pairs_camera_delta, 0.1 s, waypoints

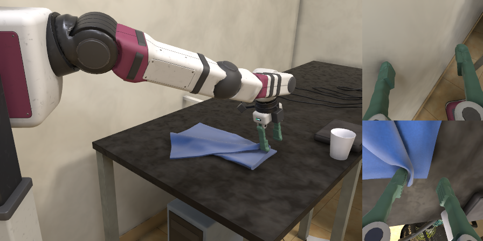R 281 64 1074, 22 85 49, 73 -47 49, 50. L -596 168 1029, -1 16 99, 100 0 2, 100. Camera 1221, 0 -92 -39

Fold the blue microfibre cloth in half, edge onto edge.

R: position x=-5 y=-23 z=-10 rotation rx=-0.1 ry=+0.0 rz=+0.1 | L: position x=+0 y=-1 z=+0
